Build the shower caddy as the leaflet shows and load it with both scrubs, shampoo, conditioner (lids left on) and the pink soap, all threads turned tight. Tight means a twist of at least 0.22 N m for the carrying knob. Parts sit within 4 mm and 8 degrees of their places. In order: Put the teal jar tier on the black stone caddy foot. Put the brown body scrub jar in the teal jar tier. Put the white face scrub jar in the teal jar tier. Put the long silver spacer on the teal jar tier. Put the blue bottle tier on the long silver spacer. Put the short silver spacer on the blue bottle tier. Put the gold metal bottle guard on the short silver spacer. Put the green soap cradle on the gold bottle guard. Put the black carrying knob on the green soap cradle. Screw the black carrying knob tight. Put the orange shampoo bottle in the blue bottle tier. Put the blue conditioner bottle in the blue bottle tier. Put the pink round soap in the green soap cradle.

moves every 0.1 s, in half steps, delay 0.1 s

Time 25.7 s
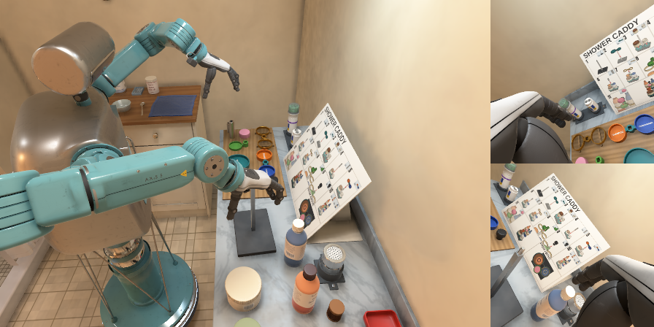C541 R501627361500600500589500545096t515488623i521606624m504606625e421567308 L475609476500600500411500455096t515512623i521394624m504394625e411579521

hold
Lt500501499i500498499
Lt500508497i500491496m500495498
Lt499515492i500485491m500486492
Lt500520487i500478485m500484489
Lt501517486m500485488
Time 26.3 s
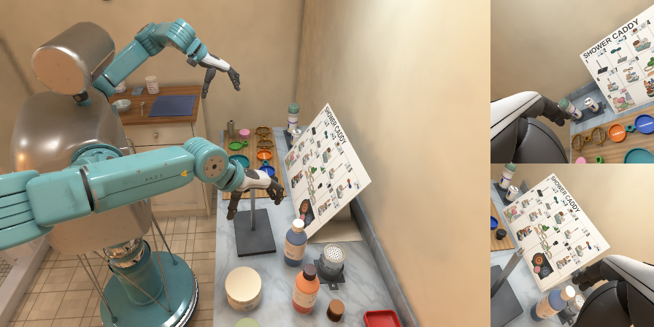C541 R501627361500600500589500545096t515488623i521606624m504606625e421567308 L475609476500600500411500455096t515519620i521389622m504388623e411579521

Lt499510490i500489490
Lt500504495i500495494m500492493
hold
hold
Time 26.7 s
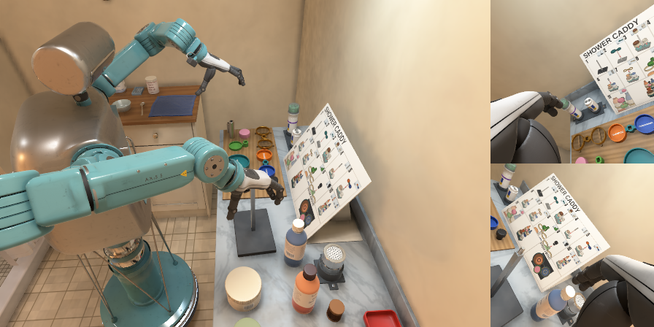C541 R501627361500600500589500545096t515488623i521606624m504606625e421567309 L475609476500600500411500455096t515536607i521371608m504373611e411579521

R500494500e502506492 L500494500
R498482500e505512481 L498482500e509506498
R498466500e509506473 L497466497e514504495
R498454500e511496474 L499452498e511494490
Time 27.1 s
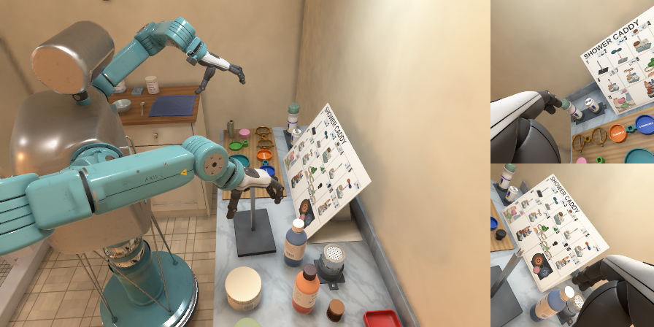C541 R501625361500600500589500545096t515488623i521606624m504606625e422568307 L475607476500600500411500455096t515536606i521370607m504370608e411579521

R498444500e512490478 L498442500e507482487
R500448500e510486484 L500450500e505480489
R502460500e509482488 L502462500e502480492
R500466500500500500500e507478489 L502466500e502480492
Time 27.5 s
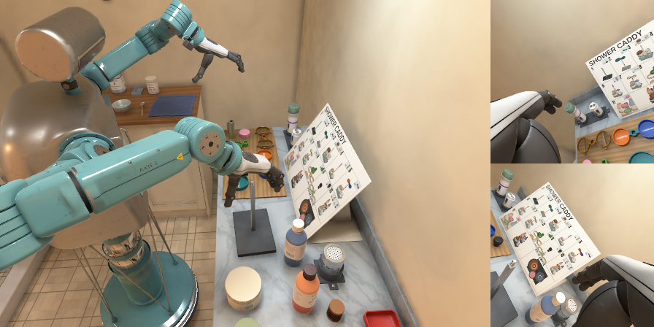C541 R500613361500600500589500545096t515488623i521606624m504606625e425565302 L475596475500600500411500455096t515536606i521370607m504370608e413575519

R500460500e507476489 L500460500e502478492
R500458500e509476490 L500458500e502478490
R502458500e511478490 L500460500e502478490
R502462500e513480491 L502462500e505482489
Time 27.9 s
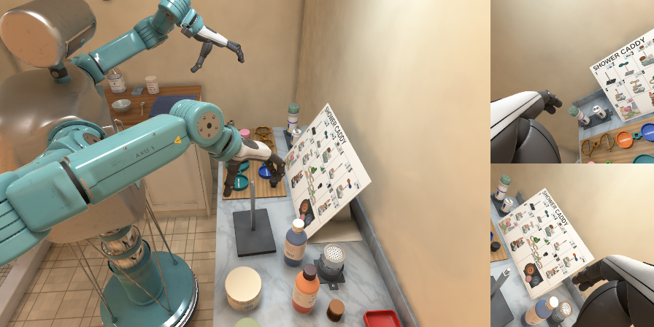C541 R500605361500600500589500545096t515488623i521606624m504606625e426561300 L475587475500600500411500455096t515536606i521370607m504370608e413571517

R502468500e512478493 L502468500e504488491
R502482500e510488494 L502482500e506500491
Re509500498 Le506510493
L502502500
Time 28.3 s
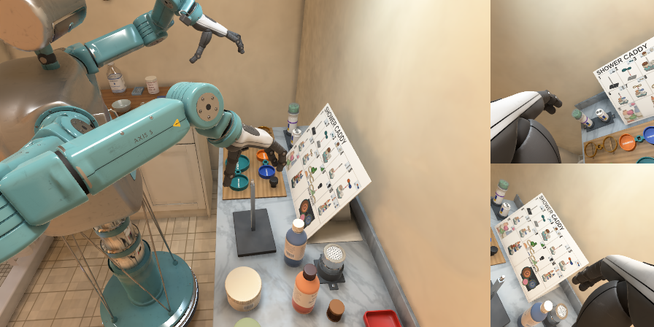C541 R501600361500600500589500545096t515488623i521606624m504606625e429558298 L475582476500600500411500455096t515536606i521370607m504370608e415570515

hold
hold
hold
B500500499
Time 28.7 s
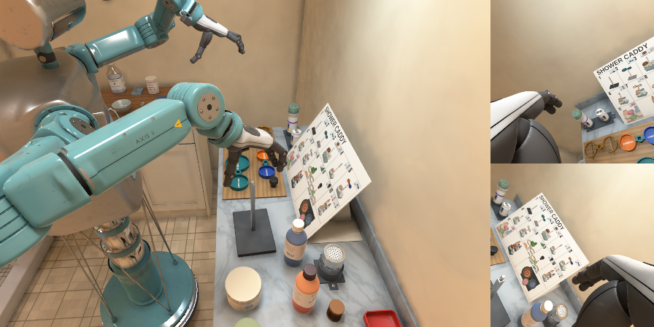C541 R501600361500600500589500545096t515488623i521606624m504606625e429558298 L475582476500600500411500455096t515536606i521370607m504370608e415571515

B501500491
B503499477
B506498461
B508498447
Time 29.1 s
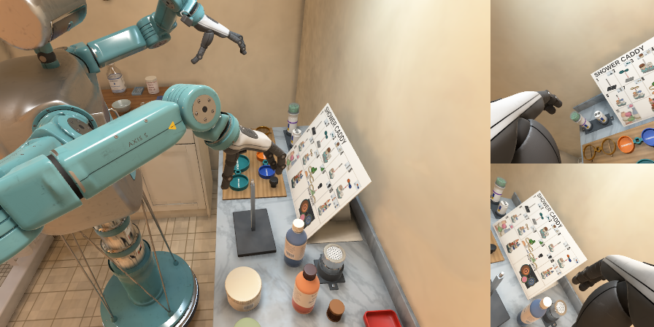C541 R500600357500600500590500543096t515488623i521606624m504606625e425558297 L478582473500600500409500458096t515536606i521370607m504370608e418570513

B509498437
B510497432
B510497431
B509497435
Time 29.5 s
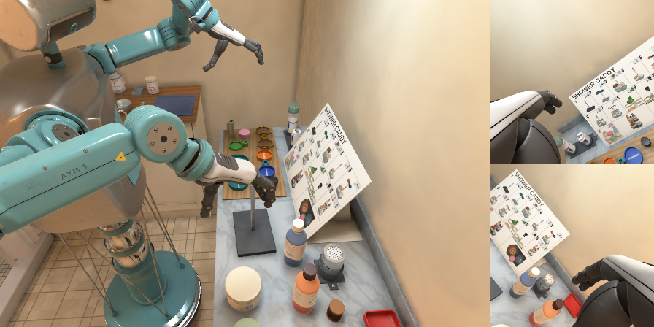C541 R491600335500600500597500526096t515488623i521606624m504606625e407558289 L490582453500600500403500475096t515536606i521370607m504370608e439570503

B508497443
B507498455
B504499470
B502500486
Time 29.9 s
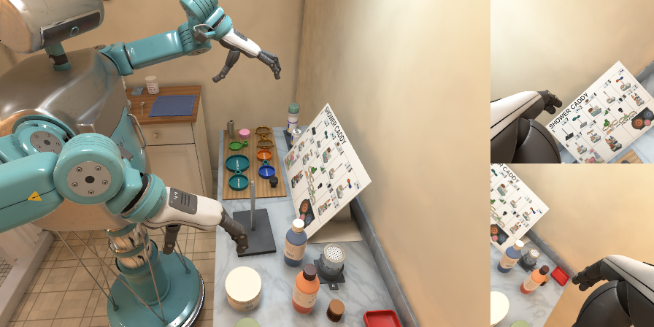C541 R478600314500600500600500507096t515488623i521606624m504606625e386558285 L499582430500600500400500493096t515536606i521370607m504370608e459570489

hold
hold
hold
hold
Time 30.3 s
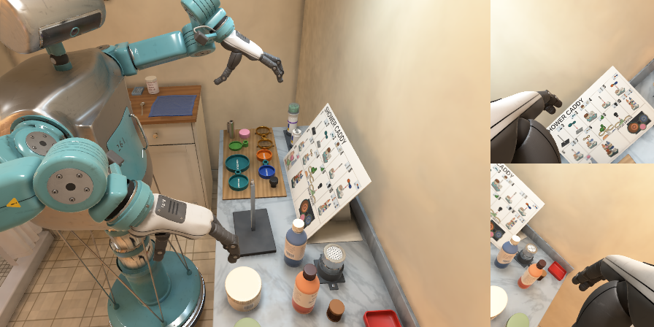C541 R477600313500600500600500506096t515488623i521606624m504606625e386558285 L500582429500600500400500494096t515536606i521370607m504370608e460570489

hold
hold
L499482504500506500500e494480507
L499468512500512500500e488464522
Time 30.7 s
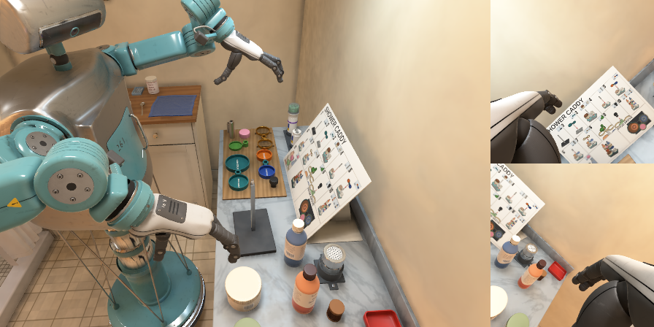C541 R477600313500600500600500506096t515488623i521606624m504606625e386558285 L500581429500600500400500496096t515536606i521370607m504370608e459569489

L494486538500520500500e478468562
L488524565500526500500t500498503i500503503m500503503e471496598
L483560568500526500500t500492507i500508507m500508507e469528606
L480584555498524500500t500489509i500512510m500511510
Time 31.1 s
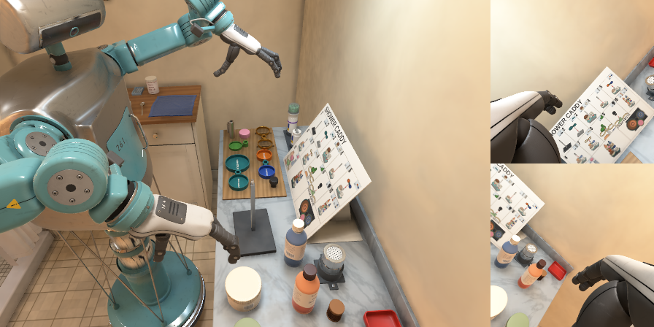C541 R477600313500600500600500506096t515488623i521606624m504606625e386558285 L498582438500600500400500510096t515535608i521372608m504371609e456566500

L481600541500524502500t500489508i500513509m500512509
L483600535500522502500t500492505i500506504
L481602534500520500500t500495503i500505504m500506504
L481600534500520500500t500496502i500503502
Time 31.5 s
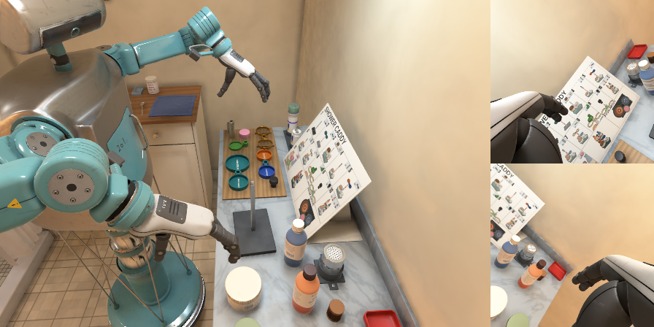C541 R477600313500600500600500506096t515488623i521606624m504606625e386558285 L494602446500600500403500526096t515523617i521384618m504384619e450579517

L482600537500518500500t500499502i500502501m500501501
L486600538500518502500t500493502i500511504m500506502e449548553
L486600540500518502500t500503498i500501500m500501500
L487600542500516500500t500500499i500499500
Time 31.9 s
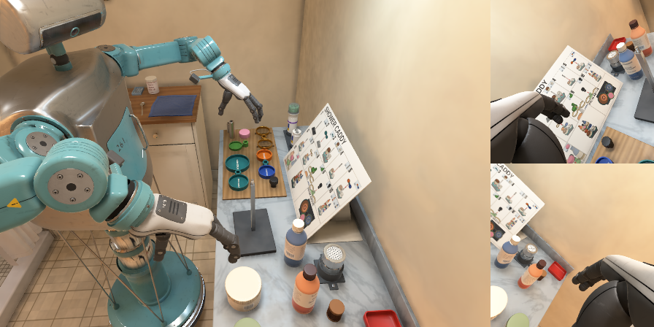C541 R477600313500600500600500506096t515488623i521606624m504606625e386558285 L490623454500600500408500539096t515517620i521391621m504389622e441591528

L487598544500516500500
L488596547500516500500
L490596549500514500500
L490598549500512500500
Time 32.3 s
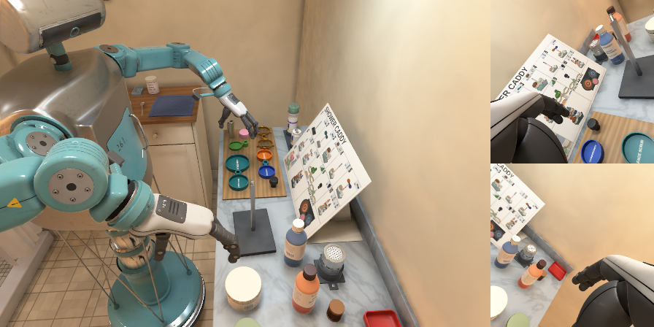C541 R477600313500600500600500506096t515488623i521606624m504606625e386558285 L488644463500600500413500550096t515519619i521387620m504387621e429599536

L492598549500514500500
L493598546500514500500
L493598535500516500500e478514507
L496596526500518500500
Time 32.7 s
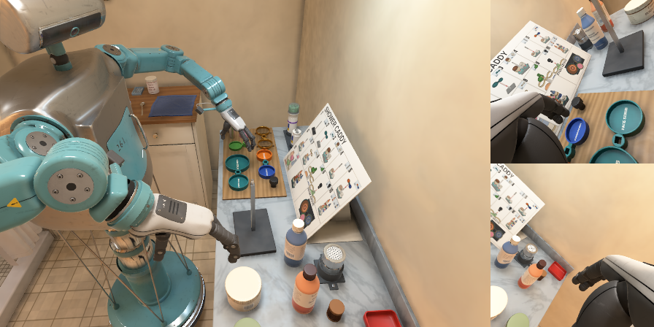C541 R477600313500600500600500506096t515488623i521606624m504606625e386558285 L486667474500600500420500560096t515519619i521387620m504387621e419605541

L498580514500514500500
L499562504500510500500
L500534500
L500512500
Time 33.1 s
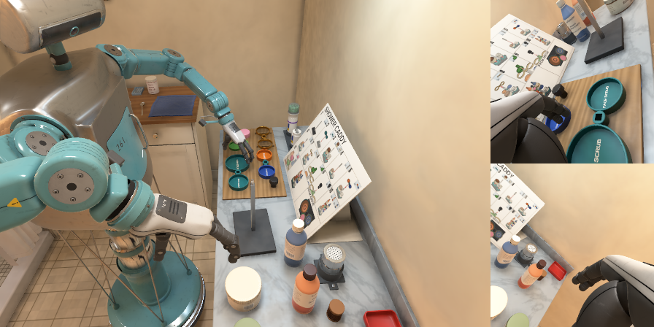C541 R477600313500600500600500506096t515488623i521606624m504606625e386558285 L485680476500600500425500566096t515519619i521387620m504387621e419608540

hold
hold
L500520500
L500538500t500499501i500503502m500502502
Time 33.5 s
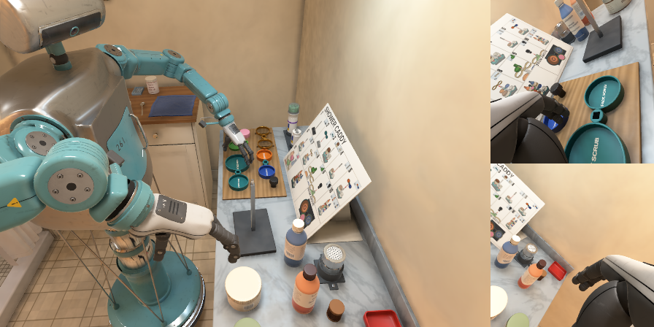C541 R477600313500600500600500506096t515488623i521606624m504606625e386558285 L485681476500600500425500566096t515519619i521387620m504387621e419609539

L500542500t500497503i500505503m500504503
L500534500t500496503m500504503
L500520500t500496501i500504502m500502500
Lt500497501i500501500m500501500
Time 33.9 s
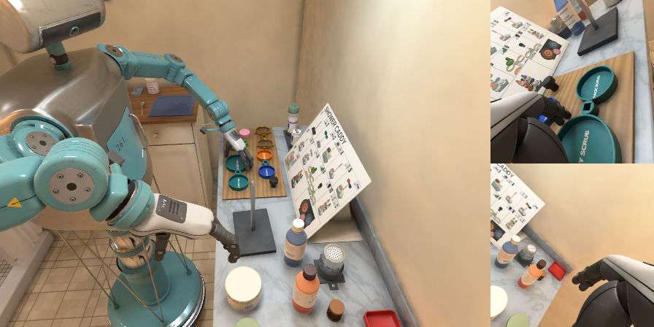C541 R477600313500600500600500506096t515488623i521606624m504606625e386558285 L485689476500600500425500566096t515515622i521392623m504391624e420613537

hold
L500500500t500499501i500504502m500502502
Lt500495502i500501501m500504502
Lm500505501
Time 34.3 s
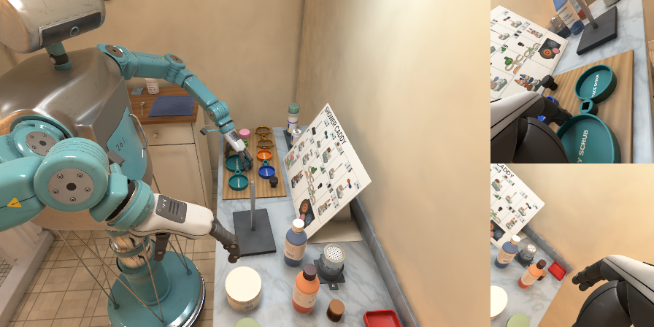C541 R477600313500600500600500506096t515488623i521606624m504606625e386558285 L485689476500600500425500566096t515514622i521396625m504392625e420613537

Lt500499500m500506500
Lm500505500
Lm500505500
Lm500505500
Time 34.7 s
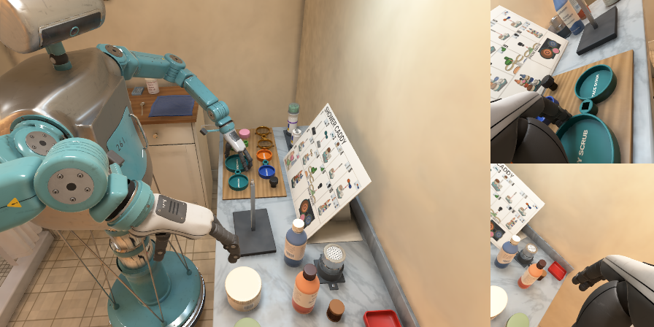C541 R477600313500600500600500506096t515488623i521606624m504606625e386558285 L485689476500600500425500566096t515514622i521397625m504400625e420613537

Lt500496501m500501500
Lt500478504i500508502m500504500
Lt501463505i500518504m500509501
Lt501453502i499525504m500514501
Lt502455501i499525504m500514500
Lm500515500
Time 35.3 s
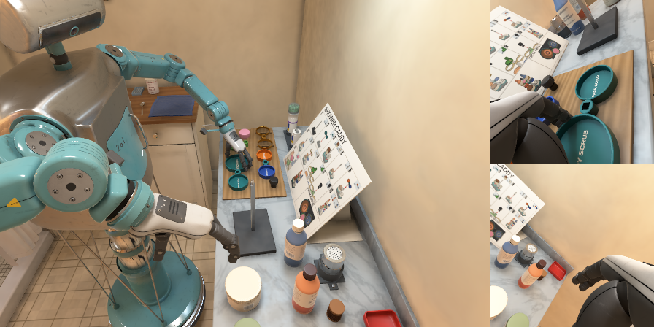C541 R477600313500600500600500506096t515488623i521606624m504606625e386558285 L485689476500600500425500566096t515510623i521398626m504400626e419613537

hold
hold
L500478500
L499450496
L498426477498498500500
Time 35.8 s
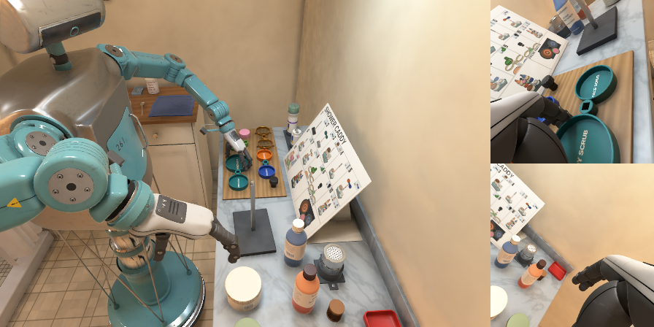C541 R477600313500600500600500506096t515488623i521606624m504606625e386558285 L485688476500600500425500566095t515509623i521398626m504400626e419612538

L493418453
L491422432
L490430417e540496479
L490438411500498502500
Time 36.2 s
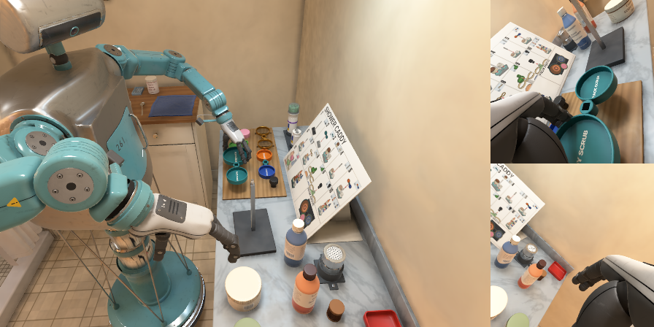C541 R477600313500600500600500506096t515488623i521606624m504606625e386558285 L484672467500600499424500565095t515509623i521398626m504400626e421609538

L490438409
L490438409
L490436411498500501500
L492436411
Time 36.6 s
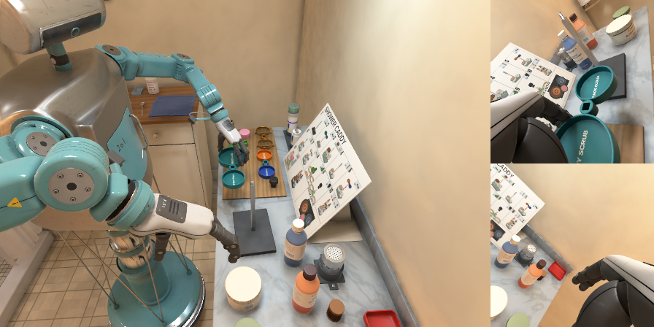C541 R477600313500600500600500506096t515488623i521606624m504606625e386558285 L482659449499600499423500564095t515509623i521398626m504400626e432610530

L493434414
L495430416498498500500e560478433
L498426419e559470430
L506424421498498501500t501457501i498525503m501515500e556464426
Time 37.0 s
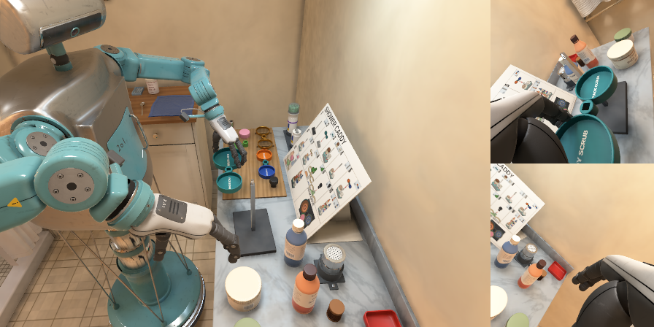C541 R477600313500600500600500506096t515488623i521606624m504606625e386558285 L481645430499600498423500564095t515509624i521398626m504400626e445607517

L515426423
L536430431498498501500
L557438440
L573456455496498501500
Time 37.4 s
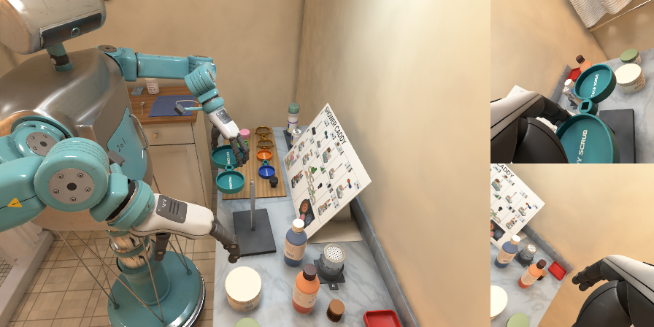C541 R477600313500600500600500506096t515488623i521606624m504606625e386558285 L484630415497600498422500563095t515509624i521399626m504400625e456600501

L578480470
L553510485498498500500
L524528496498498500500
L504526501498498500500
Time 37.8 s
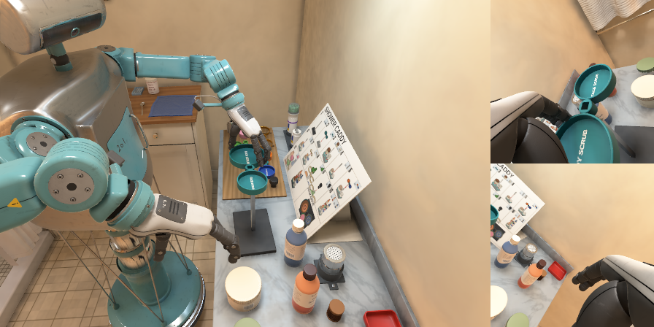C541 R477600313500600500600500506096t515488623i521606624m504606625e386558285 L498625407496600496421500562095t515509624i521399626m504400625e459596492

L501510502
hold
hold
L500500500
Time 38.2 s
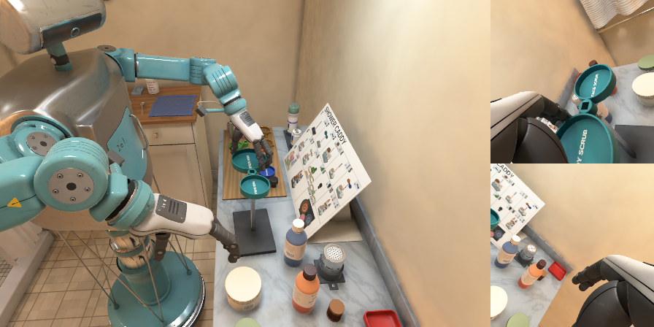C541 R477600313500600500600500506096t515488623i521606624m504606625e386558285 L499628407497600495421500561095t515509624i521399626m504400625e459598492

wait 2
L500500500502500499500
L499500498505500497500
L499500498507498496500
L499500498507498496500
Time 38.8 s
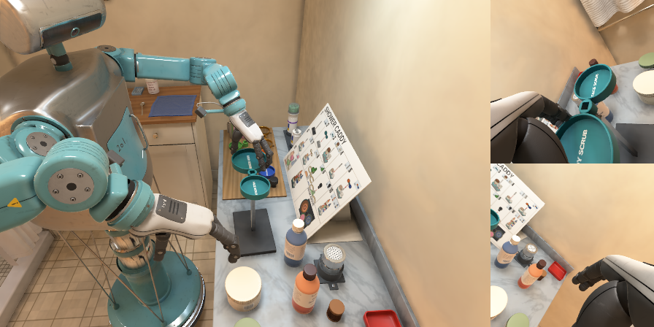C541 R477600313500600500600500506096t515488623i521606624m504606625e386558285 L499628407498600498421500561095t515509624i521399626m504400625e459598491

L499502498505500495500
L499506498t500458501m502516500
L500510498
L500512500502500500500
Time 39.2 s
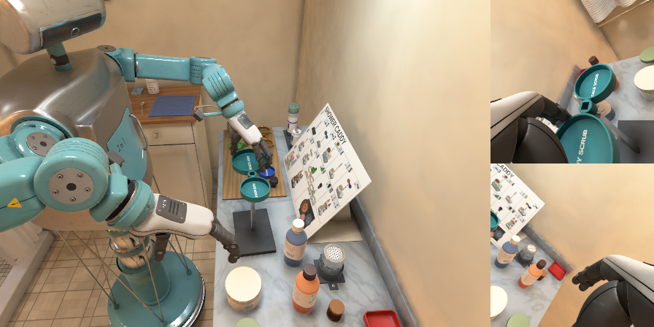C541 R477600313500600500600500506096t515488623i521606624m504606625e386558285 L499630407500600501420500561095t514509623i521399626m504400625e459597490

L500512500
L500512500
L500512500
L500512500
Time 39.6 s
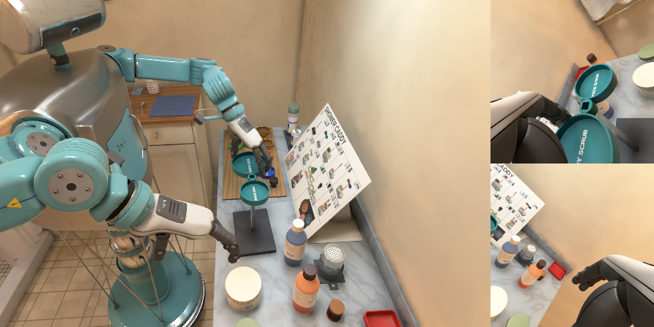C541 R477600313500600500600500506096t515488623i521606624m504606625e386558285 L498632407500600502420499561095t514509623i521399626m505400625e459598490

L500512500
L500510500
L500510500
L500512500
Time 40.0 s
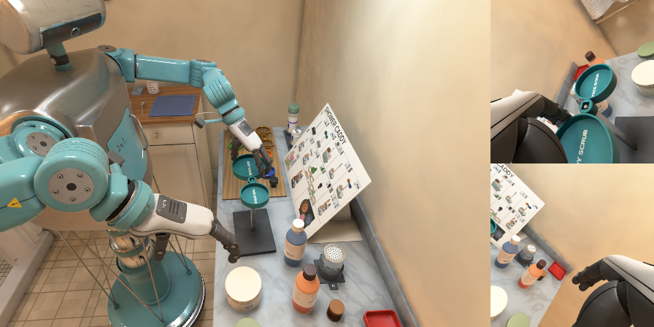C541 R477600313500600500600500506096t515488623i521606624m504606625e386558285 L498635407500600502420499560095t514509623i521399626m505400625e459600490

L500512500
hold
Lt502458501
hold
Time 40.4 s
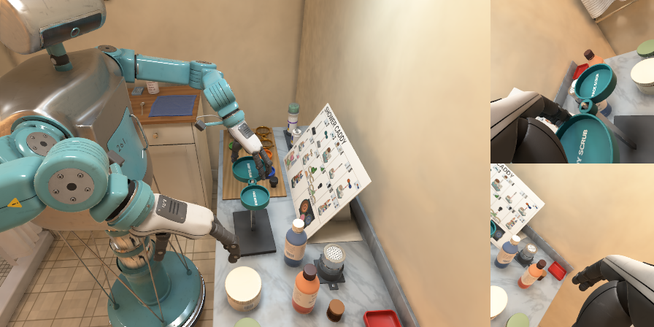C541 R477600313500600500600500506096t515488623i521606624m504606625e386558285 L499636407500600502420499560095t514509623i521399626m504399625e459601490

hold
L500516500
L500534500
L500554500e493522504
L500566500
